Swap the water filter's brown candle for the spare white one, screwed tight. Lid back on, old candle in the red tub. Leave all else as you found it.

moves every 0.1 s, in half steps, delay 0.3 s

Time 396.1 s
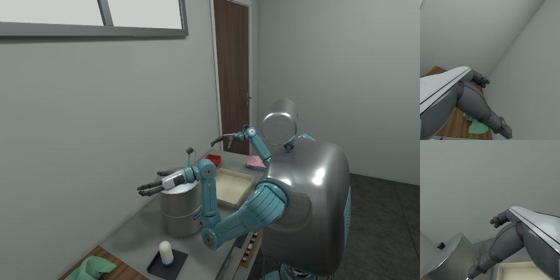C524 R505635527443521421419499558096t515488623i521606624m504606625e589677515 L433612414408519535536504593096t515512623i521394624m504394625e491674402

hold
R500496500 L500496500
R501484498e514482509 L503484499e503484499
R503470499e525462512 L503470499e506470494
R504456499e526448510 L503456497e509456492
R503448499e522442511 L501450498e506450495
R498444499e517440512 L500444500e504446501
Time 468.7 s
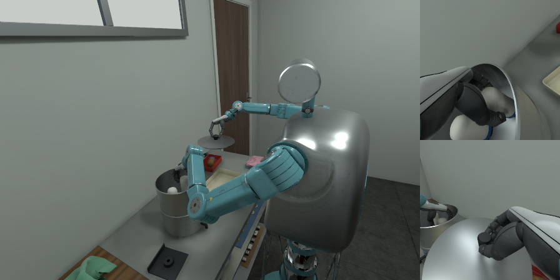C524 R500620533478580444404491526021t515527624i521567625m504560625e604593540 L454655472501600501590499457058t516490624i522416626m504417625e485627391

L502498501499422502500i500505500
L502498501499448502500t500495500i500504500m500505500
L502500501t500496500i500505500m500505500
Li500505500m500505500
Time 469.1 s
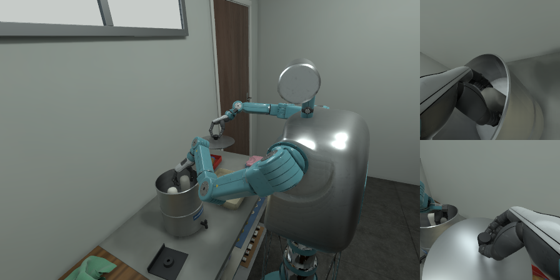C524 R500620533478580444404491526021t515527624i521567625m504560625e604593540 L454655472500600501594499533054t516487624i521418626m504419625e494624410

L501500498498504499500t500501500i500506500m499500500
L501500498500522500500t500497500i500503500m500501500e481506475
L500502500500550500500t500488499i500507499m500504499
L500502500500580500500t501479496i500512497m500507498
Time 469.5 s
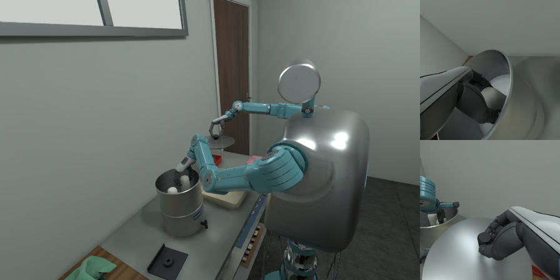C524 R500620533478580444404491526021t515527624i521567625m504560625e604593540 L454654472500600500584500554045t515484624i521423626m504424626e497620417

Ri500495499m500496498 L500500500501600498500t501478495i500513497m500507498e456526408
L500500500501610498500t501477495i499514497m500508498
L500500500500614500500
L500500500500614500500
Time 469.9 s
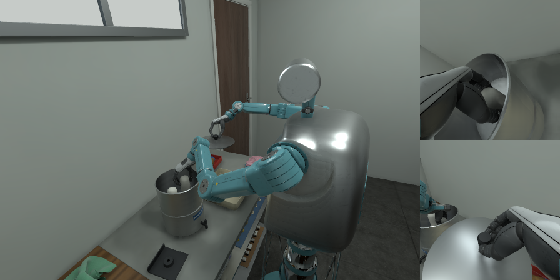C524 R500620533478580444404491526021t515527624i521567625m504560625e604593540 L454655472500600500597500523042t515483625i521425626m504425625e492624407

L500500500501614498500t501479495
L498500499501606498500t500490498i500507499m500503499
L498500499503592499500t500501500i501500500m501500500
L498500499503564499500t500501500i500499500m500499500
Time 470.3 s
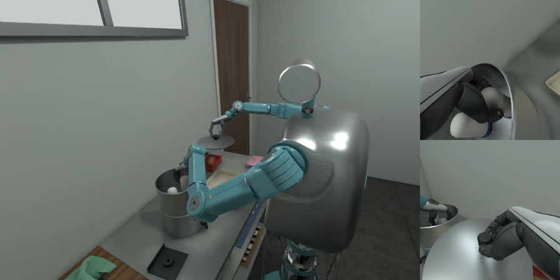C524 R500620533478580444404491526021t515527624i521567625m504560625e604593540 L454655472500600499583500444041t516482624i520425625m504426625e483626388

L498498499503532499500t500501500i500498500m500498500
Lt500501500i500498500m500497500
L500500500500502500500i500499500m500499500
L500500500500480500500t500506500i500494500m500494500
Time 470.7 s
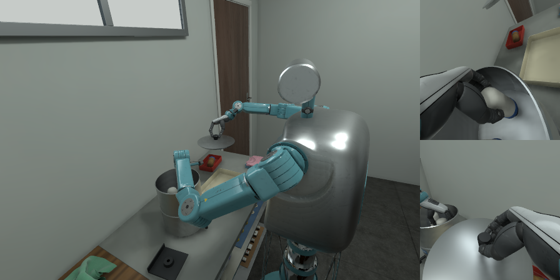C524 R500620533478580444404491526021t515527624i521567625m504560625e604593540 L454655472500600500532500405044t516484624i521424625m504425625e478621380

L500500500500444500500m500494500
L500500500500414500500t499504500
L499500502500396500500
L499500502500388500500
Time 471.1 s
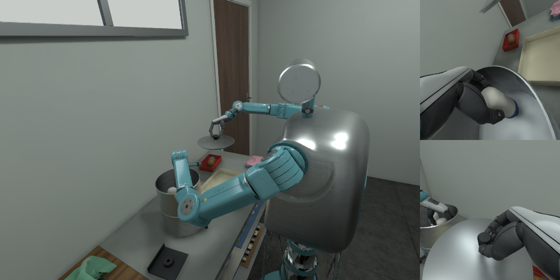C524 R500620533478580444404491526021t515527624i521567625m504560625e604593540 L454655472500600500529500404047t516485624i521422625m504423625e478621380

L501498503499386502500
L500498500497384501500
L500498500497384501500t500498500i500501500
L502500501499394502500t500494500i500505500m500505500
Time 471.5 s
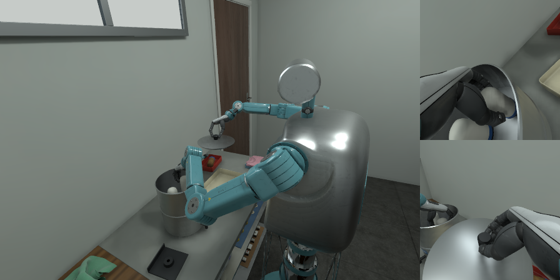C524 R500620533478580444404491526021t515527624i521567625m504560625e604593540 L454655472501600500586499449058t515490624i521417625m504417625e484626389

L502498501499408502500t500494500
L501498498497436501500t500495500i500505500
Lt500496500i500505500m500505500
Lt500496500i500505500m500505500
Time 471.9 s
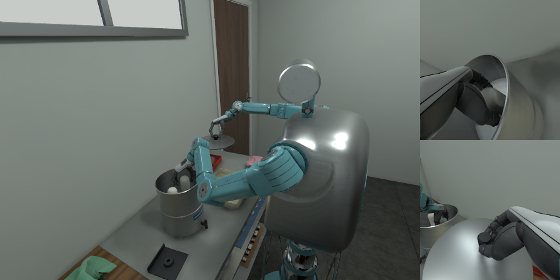C524 R500620533478580444404491526021t515527624i521567625m504560625e604593540 L454655472501600501596499528055t515488624i521418625m504418625e493624409

L500500500500502500500t500501500i500501500m500505500e491496495
L500500500500522500500i500499500m500502500e477504474
L500500500500552500500t500492499i500505499
L500502500500580500500t501483497i500511498m501504499
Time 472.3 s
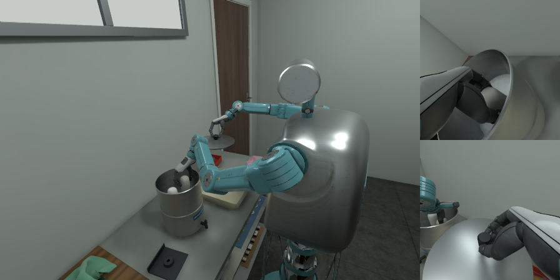C524 R500620533478580444404491526021t515527624i521567625m504560625e604593540 L454655472500600500585500553045t515483625i521423625m504424625e497620417

L500502500500600500500t501477495i500514497m501507498e458524409
L500500500500610500500t501479496
L500500500501614498500t501479496i499514498m500508498
L500500500501614498500
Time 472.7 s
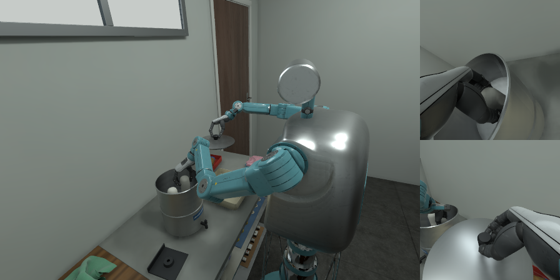C524 R500620533478580444404491526021t515527624i521567625m504560625e604593540 L454655472500600500597500522043t515483624i521425625m504425625e491623407

L500500500501614498500t501480496i499513498
L498500499503604499500t501490499i500506499m501503499
L498500499503592499500t500501500i501500500m501500500
L498500499503564499500i500499500m501499500
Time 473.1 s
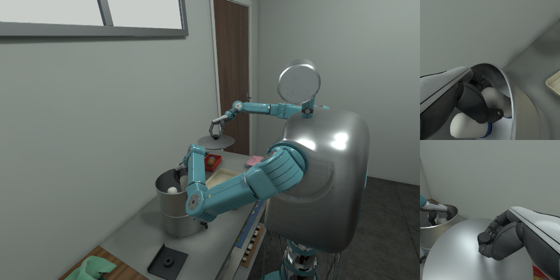C524 R500620533478580444404491526021t515527624i521567625m504560625e604593540 L454655472500600499583500444041t515482624i521425625m503426625e482625388

Lt500501500i500498500m500498500
L498500499500506500500t500501500i500498500m500497500
Lt499503500i500497500m500496500
Lt499509500i500491500m500491500
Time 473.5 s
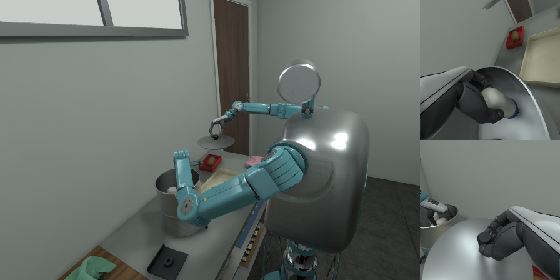C524 R500620533478580444404491526021t515527624i521567625m504560625e604593540 L454655472500600500532500405044t516484625i521424625m504425625e478621380

Li500492500
L500500500500492500500t500501500i500498500m500498500
L502500501500464500500t500499500i500501500m500501500
L502500501500432500500m500501500
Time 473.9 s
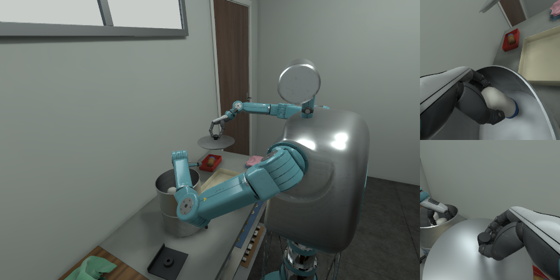C524 R500620533478580444404491526021t515527624i521567625m504560625e604593540 L454655472500600500529500404052t515487625i521420625m504420625e478620380

L502500501500406500500
L500500500500392500500
L499500502500388500500
L499500502500386500500
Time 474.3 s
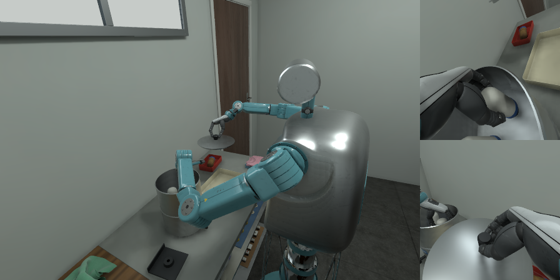C524 R500620533478580444404491526021t515527624i521567625m504560625e604593540 L454655472500600500552500415058t515490625i521417625m504417625e479622381

L500498500497386501500
L503500499497388501500t500498500i500503500m500503500
L502500501497400501500t500496500i500505500m500505500
L502500501497420501500t500496500
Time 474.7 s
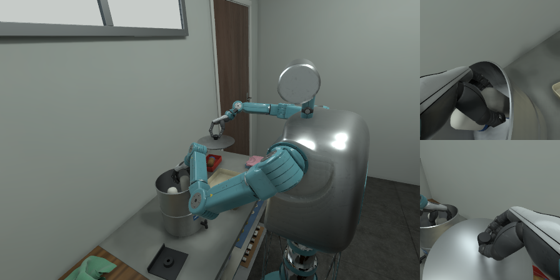C524 R500620533478580444404491526021t515527624i521567625m504560625e604593540 L454655472501600501598499478058t515490625i521417625m504417625e486626396

L500498500497454501500t500496500i500505500m500505500
Lt500496500i500505500m500505500e501486511
L501500498500502500500t500496500i500505500m500505500
L500500500500512500500t500496500i500501500m500505500e486500485
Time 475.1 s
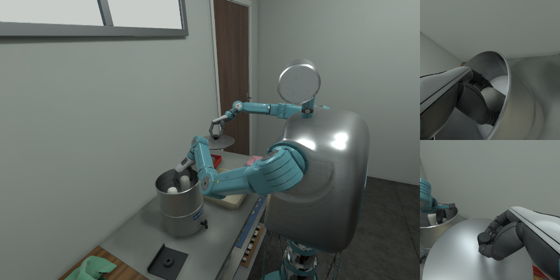C524 R500620533478580444404491526021t515527624i521567625m504560625e604593540 L454655472500600500588500548051t515487625i521421626m504421625e495621415

L502500501500536500500t500500499i500501500m500501500
L502500501500564500500t500492499i500507499m500502499e466520437
L500500500500590500500t501484497i499512498m501505498
L500500500501606498500t501479496i499515497m501507498
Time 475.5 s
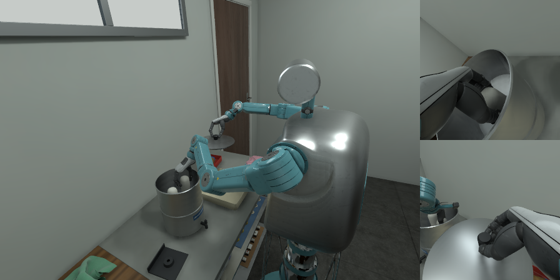C524 R500620533478580444404491526021t515527624i521567625m504560625e604593540 L454655472500600500586500551044t515484625i521424626m504425625e494619415

L502500501501612498500
L500500500501614498500t501479496i500516497m500508499
L500500500501614498500m500508498
L501500498503610499500t501485498i500511498m500505499
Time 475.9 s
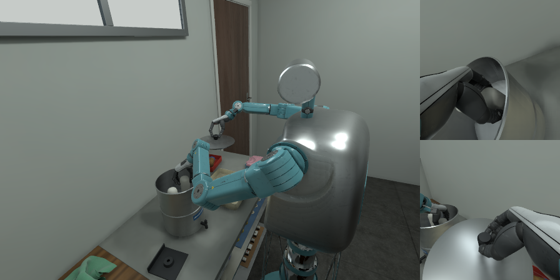C524 R500620533478580444404491526021t515527624i521567625m504560625e604593540 L454655472500600500600500493042t515483624i521425626m504426625e486624399

L501500498503598499500t500495499i499503499m500501499
L500500500501580498500t500501500i499499500m500499500
Rt500509498i500494498 L498500499501548498500i499499500m500498500
Lt500502500i500498500m501498500
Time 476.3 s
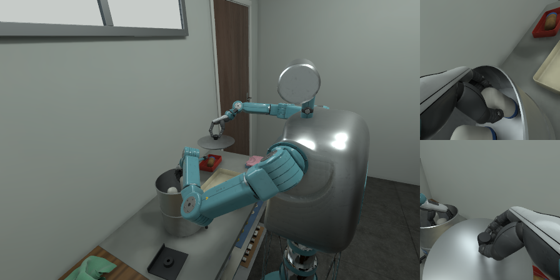C524 R500620533478580444404491526021t515527624i521567625m504560625e604593540 L454655472500600500562500422041t515483624i522425626m504426625e479622382

L498500499500504500500t500502500i500498500m501497500
L500500500500494500500t500502500i500497500
L500500500500462500500t500505500i500494500m500494500
L500500500500428500500t500504500
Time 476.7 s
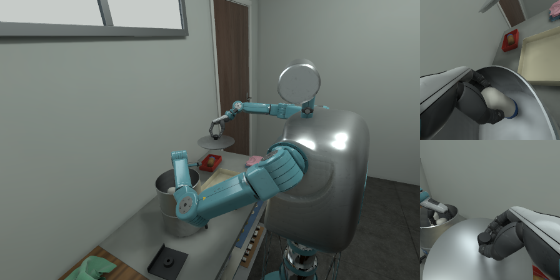C524 R500620533478580444404491526021t515527624i521567625m504560625e604593540 L454655472500600500528500404046t515485624i521423626m504424625e477619380

L502500501500404500500m500495500
L502500501500392500500
L499500502499386502500
L499500502499386502500
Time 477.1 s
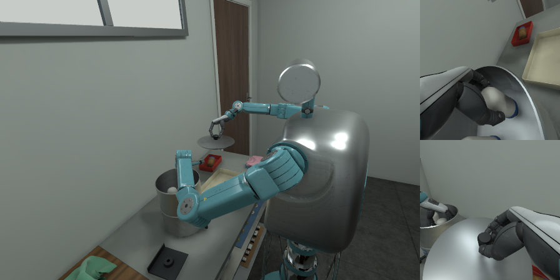C524 R500620533478580444404491526021t515527624i521567625m504560625e604593540 L454655472500600500552500414055t515489624i521418626m504419625e478621381

L500498500497386501500e540490599
L500498500497388501500t500495500i500503500m500503500
L500498500497400501500t500494500i500505500m500505500
L502500501497420501500t500494500e523456572
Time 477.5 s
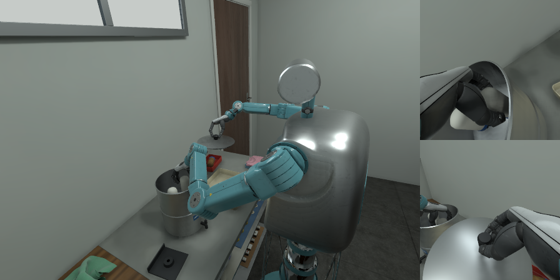C524 R500620533478580444404491526021t515527624i521567625m504560625e604593540 L454655472501600501598500478058t515489624i521417626m505417625e486625395

L503500499499454502500t500495500i500505500m500505500
Lt500496500i500505500m500505500e495482509
L501500498500500500500i500505500m500505500
L500500500498510499500t500501500i500501500m499500500
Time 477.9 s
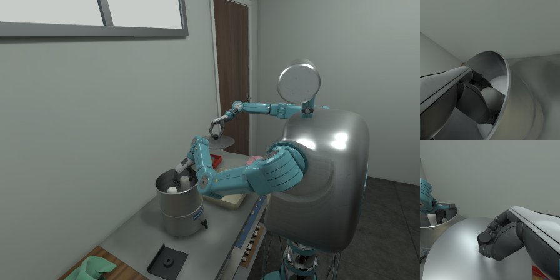C524 R500620533478580444404491526021t515527624i521567625m504560625e604593540 L454655472500600500588500547049t515485624i521421626m505421625e493619414

Rt502510498 L500500500500536500500t500492499i500505499m500501499
L500500500501566498500t500483497i500510498m500504499
L500500500501592498500t501478495i500513497m500507498
L500500500500606500500e453514403
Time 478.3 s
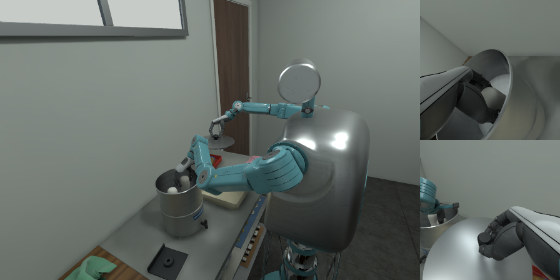C524 R500620533478580444404491526021t515527624i521567625m504560625e604593540 L454655472500600500586500551044t516484625i521424626m504424626e492617414

L501500498500612500500t501479495i500514497m500508498
L499500497500614500500
L498498499501614498500
L498498499503612499500t500485497i499510498m501505499
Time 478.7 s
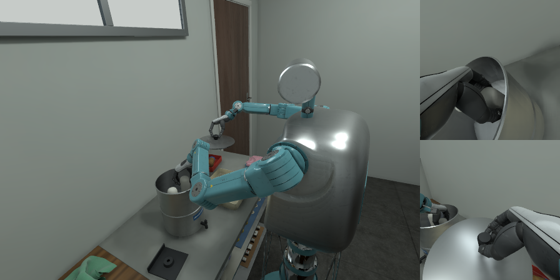C524 R500620533478580444404491526021t515527624i521567625m504560625e604593540 L454655472500600500600500493041t516481624i521425625m504424625e484622398

L498498499503600499500t500496500i500503500m500501500
L498498499503580499500t500501500i500499500m500499500
L497498501502546501500t500501500i500498500m500498500
Lt500501500i500498500m500498500
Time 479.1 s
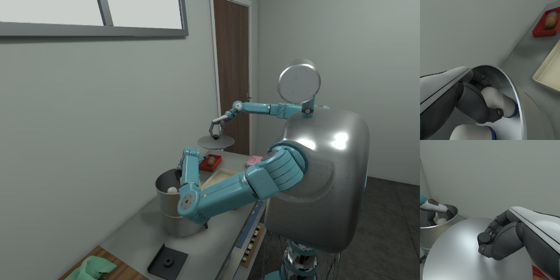C524 R500620533478580444404491526021t515527624i521567625m504560625e604593540 L454655472500600499562499422041t516481624i522425625m504425625e477619381

Lt499501500i500497500m500497500
Lt499506500i500494500m500494500
Lt499510500i500493500m500492500
Lt499504500i500499500m500498500
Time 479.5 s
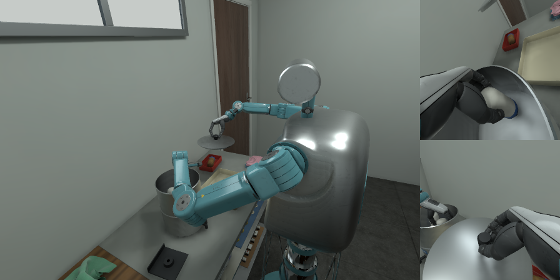C524 R500620533478580444404491526021t515527624i521567625m504560625e604593540 L454655472500600500529500404046t516484624i522423625m504423625e475617379

L500500500500480500500t499502500i500499500m500499500
L500500500498448499500t500499500
L502500501499418497500t500499500
L502500501500398500500
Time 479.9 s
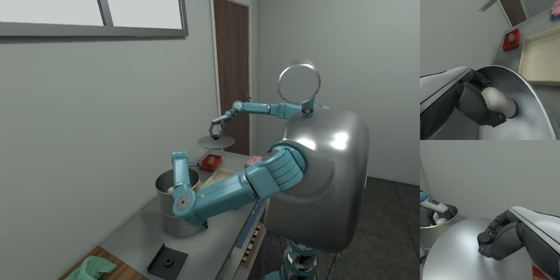C524 R500620533478580444404491526021t515527624i521567625m504560625e604593540 L454655472500600500530500404060t515491624i522417625m504416625e475617379

L500500500499390502500
L500500500499386502500
L500500500499386502500
L502500501499386502500i499501500
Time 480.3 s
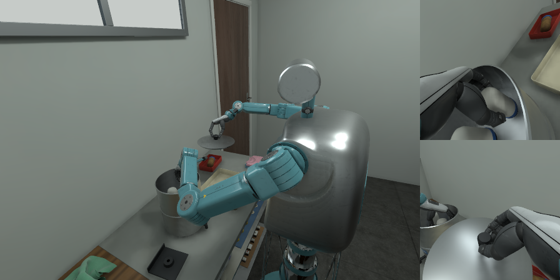C524 R500620533478580444404491526021t515527624i521567625m504560625e604593540 L454655472501600500574499433058t515490624i522417625m504417625e478620384

L502500501497394501500t500495500i499505500m500505500
L502500501497406501500
L503500499497436501500t500495500i500505500
Lt500496500i500505500m500505500
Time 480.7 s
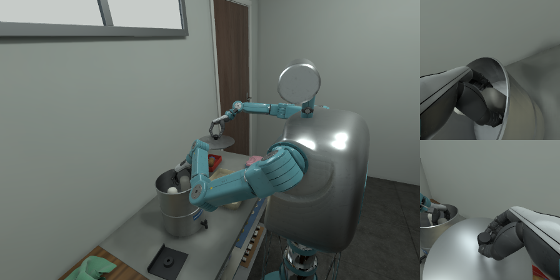C524 R500620533478580444404491526021t515527624i521567625m504560625e604593540 L454655472500600501600499509058t515490624i521417625m504417625e487622402

Lt500496500i500505500m500505500
L500500500500502500500t500496500i500499500m500505500
L500500500500522500500t500501500m500505500e484506478
L500500500500552500500t500496500i500503500m500501500
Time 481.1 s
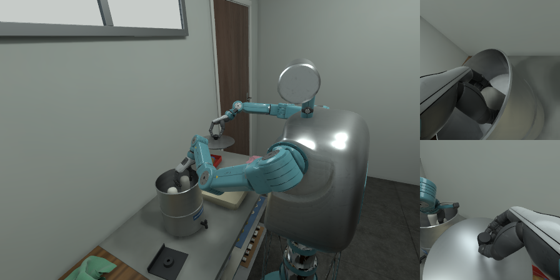C524 R500620533478580444404491526021t515527624i521567625m504560625e604593540 L454655472500600500585500553047t515485624i521422625m504422625e494618415

L500500500500580500500t500488498i500510499m501504499
L500500500501600498500t501479496i500515498m501505498
L500500500501610498500t501479495m501507498e454510399
L500500500500612500500t501478495i499515497m501508498
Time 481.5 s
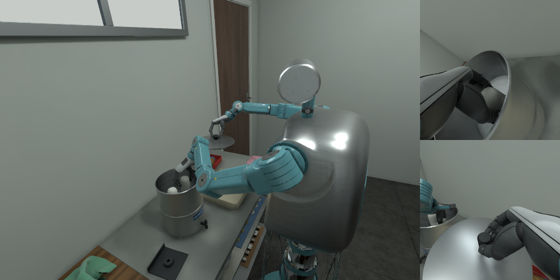C524 R500620533478580444404491526021t515527624i521567625m504560625e604593540 L454655472499600500593501538045t516484625i521422625m503426626e491620410

L500500500500614500500
L500500500501614498500t501479496i499514497
L500500500501604498500t500490498i500507499m500504499
L498500499503592499500t500501500i501500500m499500500
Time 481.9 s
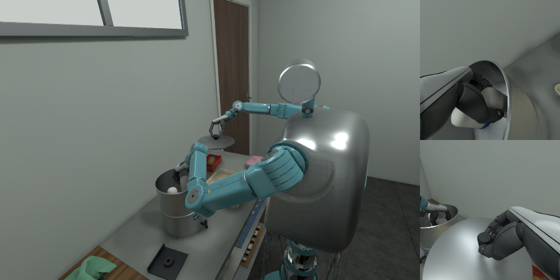C524 R500620533477580444404491526021t515527624i521567625m504560625e604593540 L454655472500600500596500472041t516482624i522425625m504426625e482622391

L498500499503564499500i500499500m500499500
L498500499501530498500t500501500i500498500m500498500
L498500499499510497500t500501500i500498500m501497500
Lt499500500i500499500m500499500
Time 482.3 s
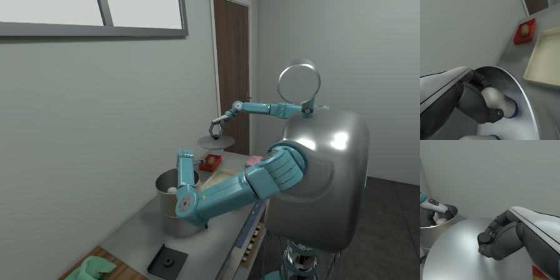C524 R500620533478580444404491526021t515527624i521567625m504560625e604593540 L454655472499600499548500412042t516483624i521425625m504426625e477618379

L500500500500478500500t500506500i500495500m500494500
L500500500500444500500t499506500i500494500m500494500
L502500501500414500500t500505500m500494500e512516521
L502500501500396500500t500502500
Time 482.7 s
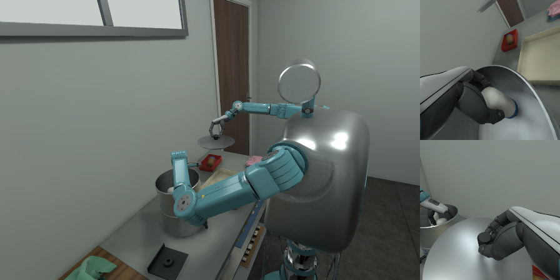C524 R500620533478580444404491526021t515527624i521567625m504560625e604593540 L454655472500600500527500404047t516485624i522422625m504423625e476617379

L499500502499388502500
L499498502499386502500
L500498500499386502500
L500500500499386502500t500499500i499501500m500501500e543490602
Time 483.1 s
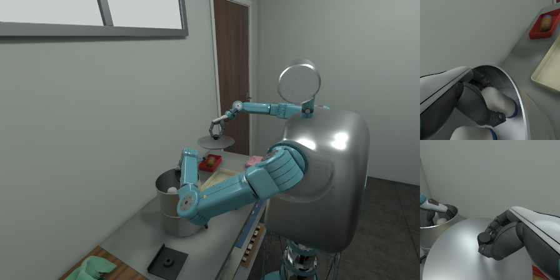C524 R500620533478580444404491526021t515527624i521567625m504560625e604593540 L454655472501600500574499433058t515490624i522417625m504417625e478620383

L502500501497394501500t500494500i499505500m500505500
L502498501497406501500
L503500499498436499500i500505500m500505500
Lt500496500i500505500m500505500
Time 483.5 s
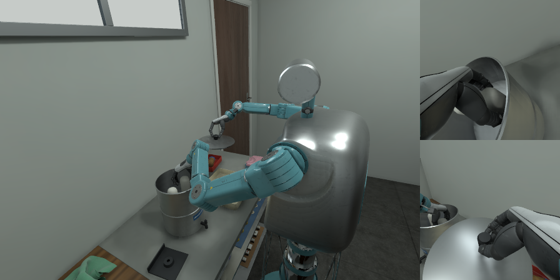C524 R500620533478580444404491526021t515527624i521567625m504560625e604593540 L454655472500600501600499509058t515490624i521417625m504417625e487622402

Lt499496500i500505500m500505500
L500500500499502502500i500502500m500505500
L500500500500522500500t500499500m500501500
L502500501500552500500t501491499i500506499m500502499
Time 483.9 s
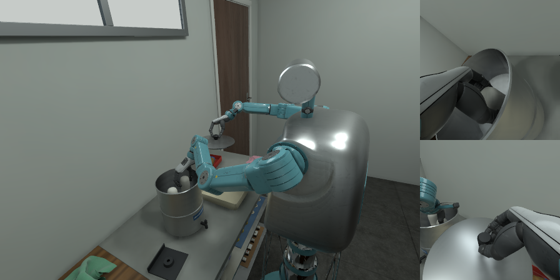C524 R500620533478580444404491526021t515527624i521567625m504560625e604593540 L454655472500600500584500554047t516484624i521422625m504423625e493618415

L500500500500580500500t501483497i500511498m501505498e461522425
L500500500500600500500t501479495i500514497m501507497
L500500500500610500500m501507498
L500500500500614500500t501479495i499514497m500508498
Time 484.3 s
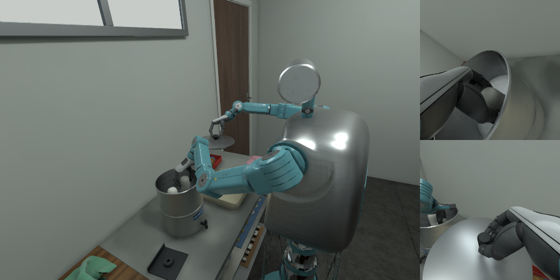C524 R500620533478580444404491526021t515527624i521567625m504560625e604593540 L454655472500600500593500538044t516483625i521424626m504424626e491620410

L500498500501614498500e461486410
L500498500501614498500t501480496
L498498499503606499500t500490498i500507499m500504499
L498498499503592499500t499500500i501500500m501500500
